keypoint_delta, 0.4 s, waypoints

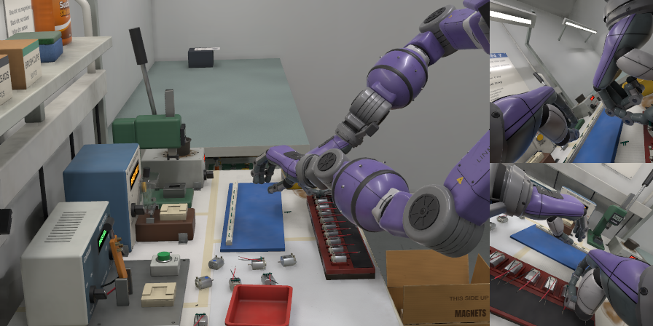R 147 534 1531, -4 99 -13, -100 -3 8, 0, tips 18 39 106, 20 52 108, 7 44 67, -10 41 60. L 40 486 1497, -45 73 51, 44 68 -59, 10, tips 15 -34 124, 21 -59 126, 4 -59 125, -12 -60 122. Base. Camera 570, -1 28 96, 100 3 0

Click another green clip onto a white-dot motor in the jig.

R500502500t500503499i500497498m500500500r500500501 L500500499502504497498498503t500500500i500500500m500500500 B500500500
